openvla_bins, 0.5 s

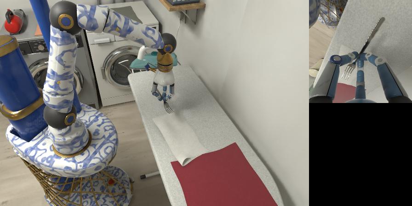R 40 -26 922, 0 73 69, 93 -24 26, 4, tips 0 -14 147, 6 4 146, -7 4 146. Camera 1578, 0 -73 -69

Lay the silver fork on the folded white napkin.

171 171 84 127 122 123 0 128 128 128 129 128 128 128 128 128
